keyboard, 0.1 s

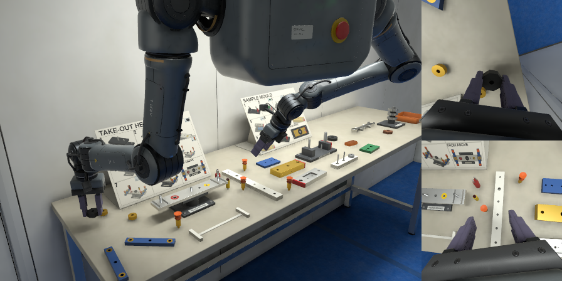R 174 443 1158, -43 84 33, 62 0 79, 66. L -399 560 940, -1 100 1, -99 -1 -16, 36. Base. Camera 618, -1 33 94, 100 3 0

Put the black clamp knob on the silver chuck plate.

L> d23 r11 w8 q8 x10
